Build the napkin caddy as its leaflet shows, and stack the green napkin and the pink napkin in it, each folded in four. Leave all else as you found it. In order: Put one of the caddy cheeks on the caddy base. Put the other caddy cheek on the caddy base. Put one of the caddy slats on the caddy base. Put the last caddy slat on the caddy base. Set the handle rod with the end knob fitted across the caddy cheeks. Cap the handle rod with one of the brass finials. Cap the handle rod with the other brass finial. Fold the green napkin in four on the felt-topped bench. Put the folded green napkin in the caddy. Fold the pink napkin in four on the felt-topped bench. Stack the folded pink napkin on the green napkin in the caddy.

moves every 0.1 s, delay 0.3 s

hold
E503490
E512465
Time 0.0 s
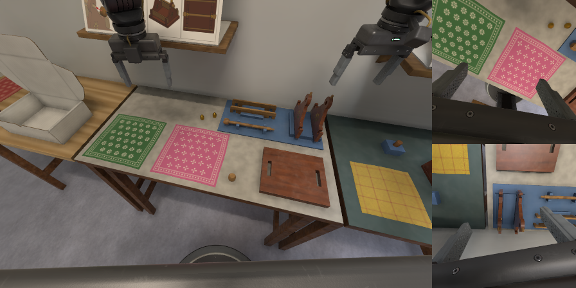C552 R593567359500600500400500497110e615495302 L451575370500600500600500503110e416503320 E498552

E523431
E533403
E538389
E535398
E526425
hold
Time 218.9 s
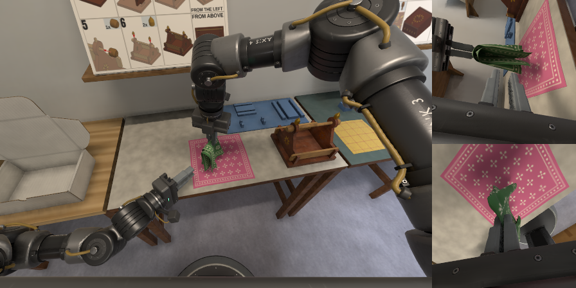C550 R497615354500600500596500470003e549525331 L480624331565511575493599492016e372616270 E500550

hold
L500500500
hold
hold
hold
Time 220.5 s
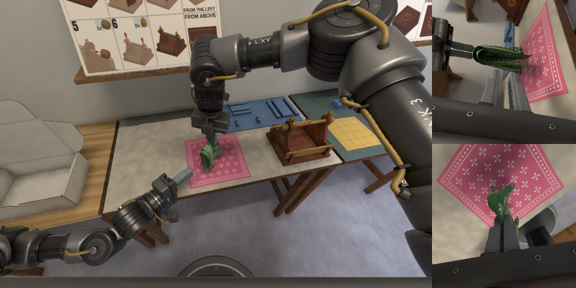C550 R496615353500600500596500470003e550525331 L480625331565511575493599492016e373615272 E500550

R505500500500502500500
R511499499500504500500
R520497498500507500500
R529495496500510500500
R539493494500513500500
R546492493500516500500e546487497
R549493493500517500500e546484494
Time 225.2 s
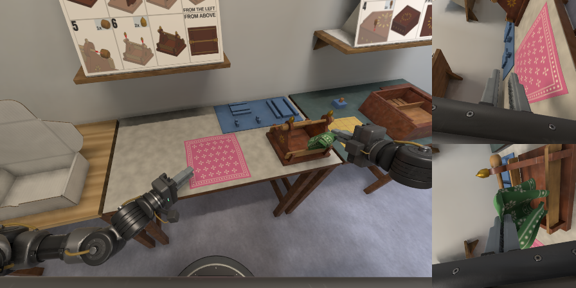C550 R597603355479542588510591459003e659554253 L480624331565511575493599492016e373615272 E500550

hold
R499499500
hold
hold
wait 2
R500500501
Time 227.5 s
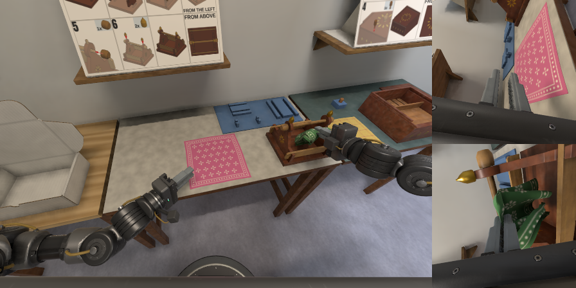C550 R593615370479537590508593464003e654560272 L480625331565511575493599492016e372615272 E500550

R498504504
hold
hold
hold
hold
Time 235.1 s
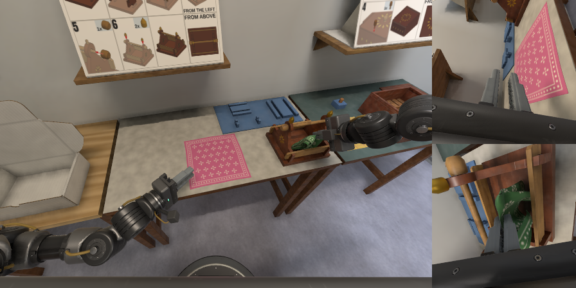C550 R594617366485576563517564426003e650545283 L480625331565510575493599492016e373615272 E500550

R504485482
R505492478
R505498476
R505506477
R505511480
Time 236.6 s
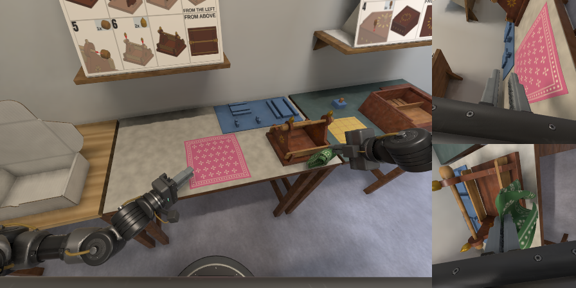C550 R598615347486577563517564425003e656547266 L480625332565511575493599492016e373615272 E500550

hold
hold
hold
hold
hold
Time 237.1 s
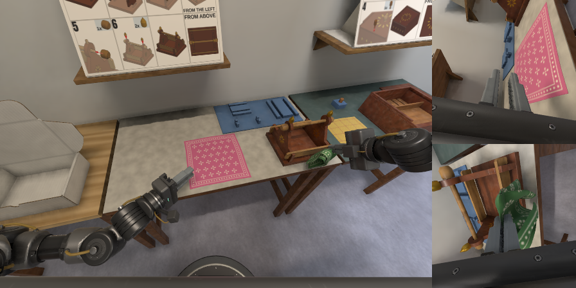C550 R598615347485577563517564425003e656547266 L480625331565511575493599492016e373615272 E500550

hold
R500501501498500499500
R499502504496500499500
R498503507494500499500
R497504509493500498500
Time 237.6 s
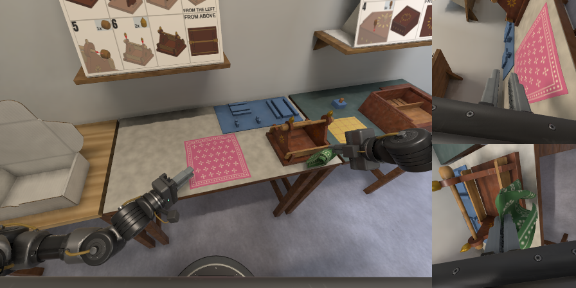C550 R598615347485577563517564425003e656547266 L480625331565511575493599492016e373615272 E500550

R498504510492500498500
R498504511491500498500e488487527
R498505511491500498500e486486528
R497505511491500498500
R497505511493500498500
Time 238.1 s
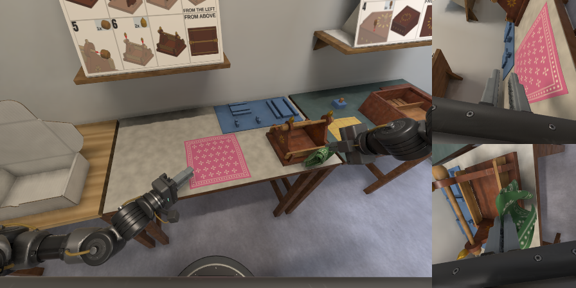C550 R597617351487584554519555419003e652543278 L480625331565511575493599492016e373615272 E500550

R497504512494500498500
R498505513
R497506515498500499500
R497507516
R496506517
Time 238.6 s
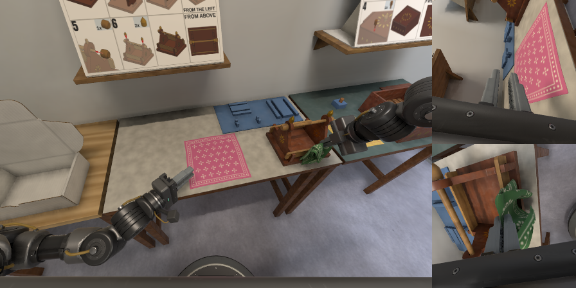C550 R596619357490590542521543412003e646539289 L480624331565511575493599492016e373615272 E500550

R495506516
R495506515502500501500
R497506513503501501500
R498507511504501501500
R499506510504500501500
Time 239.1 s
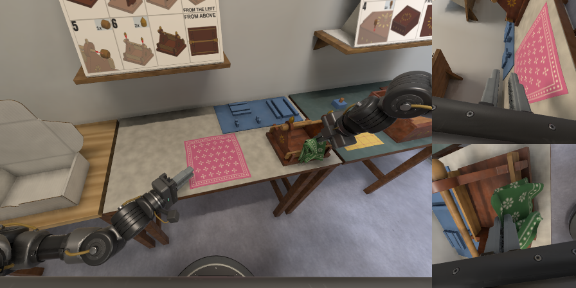C550 R594623365490591541521542412003e642540296 L480624331565511575493599492016e373615272 E500550

R498507510505500501500
R498507510505500501500
R498507509505500501500
R498507508505500501500
R499505506504500501500
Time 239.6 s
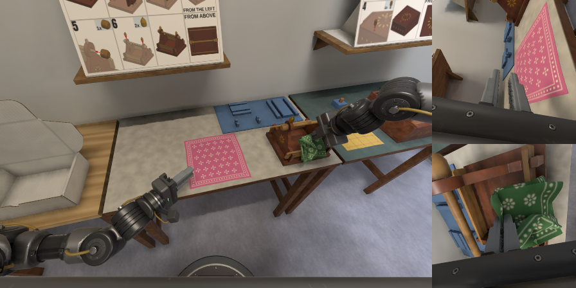C550 R593626371489587548520549415003e641544297 L480624331565511575493599492016e373615272 E500550

R499503503
hold
R499500501501500500500
hold
R500500500
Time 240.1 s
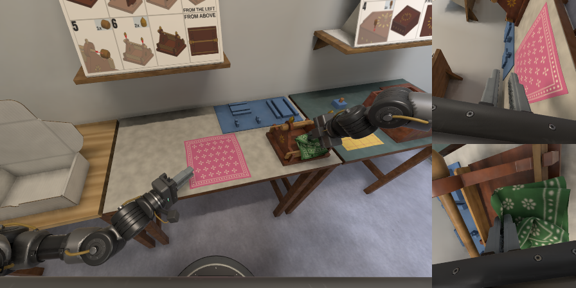C550 R592629374488584552519554418003e641546297 L480624331565511575493599492016e372615272 E500550

hold
hold
hold
R500501501501500501500
R499501502503500501500
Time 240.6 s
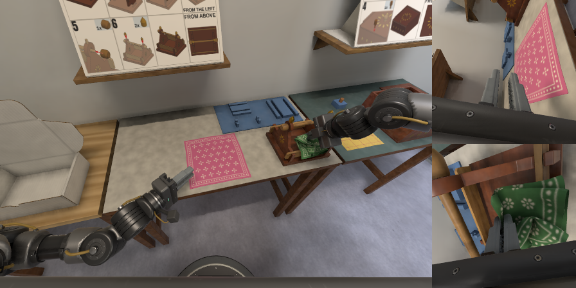C550 R592629374488584553519554418003e642547297 L480624332565511575493599492016e372615272 E500550

R499502504504500501500
R498502505505500501500
R499502506505500501500
R498501506505500501500
R499501506506500501500
R499501506506500501500
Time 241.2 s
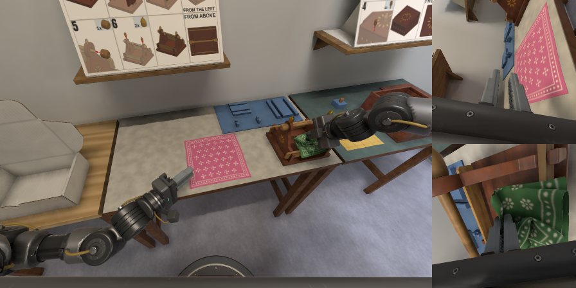C550 R592630375487581557518558421003e642548296 L480624332565511575493599492016e372615272 E500550

R499503505505500502500
R499502505505500502500e502503498
R499503505505500501500
R498502505505500501500
R498502506504500501500
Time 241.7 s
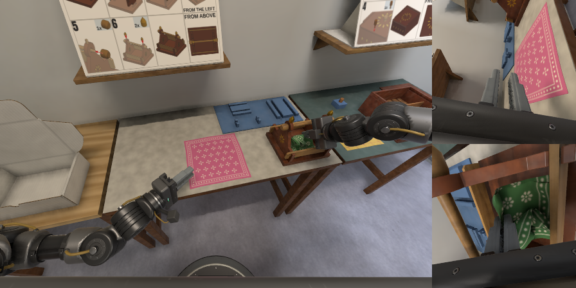C550 R591631379485575565517566427003e643552294 L480624331565511575493599492016e372615272 E500550

R499502505504500501500
R499502506504500501500
R499502505504500501500
R499502506503500501500
R499501506503500501500
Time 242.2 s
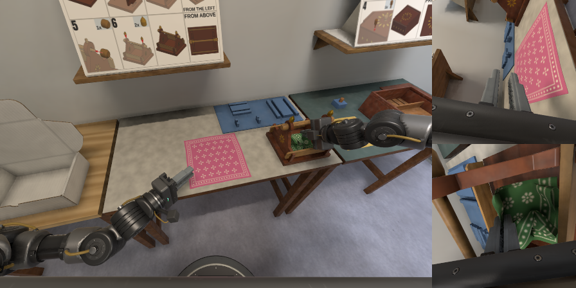C550 R591632381484570570516572432003e644554294 L480624331565511575493599492016e372615272 E500550

R498501506503500501500
R498502504503500500500
R499501503
R500500501501500500500
hold
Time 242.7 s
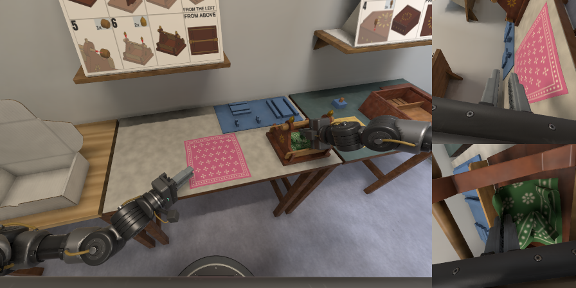C550 R590632384483566573515575436003e643556294 L480624331565511575493599492016e372615272 E500550

hold
hold
R500501499499500500500
R500502498498500500500
R500502497497500499500
R500502497497499499500
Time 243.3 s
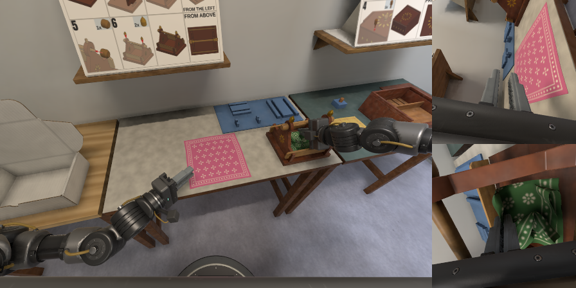C550 R590633385483565574515576437003e643557294 L480624331565511575493599492016e372615272 E500550

R500502497497499499500
R501503497496500499500
R500504496
R500504495497500499500
R501505495497500499500
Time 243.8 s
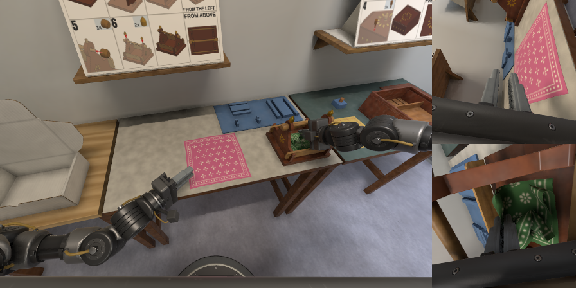C550 R590634384483568571516573434003e643556295 L480624331565511575493599492016e373615272 E500550

R501503497497500500500
R501503498
hold
hold
hold
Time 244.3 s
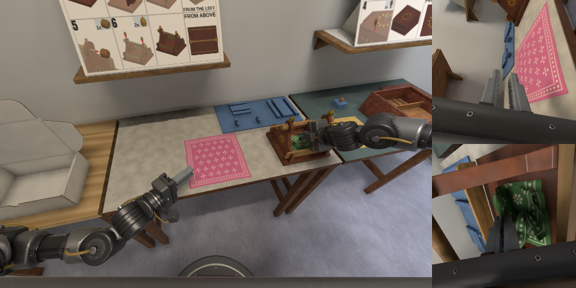C550 R590636382484572567516569430003e642555296 L480624331565511575493599492016e373615272 E500550

R501496497499500499500
R502492494497500499500
R503488490495500499500
R503485487493500498500
R503484486492500498500
R502483487492500498500
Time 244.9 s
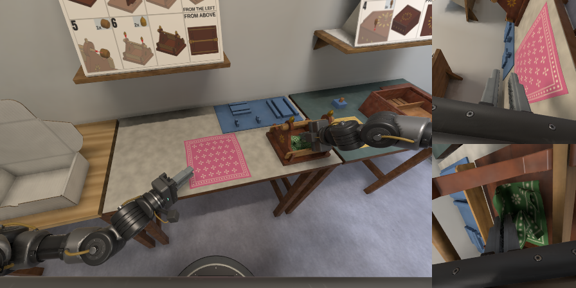C550 R591634380485574566517567428003e643553295 L480624331565511575493599492016e372615272 E500550

R502485488491500498500
R502485490490500498500
R501485490490500497500e492479509
R501485490490500497500
R502485490489500497500
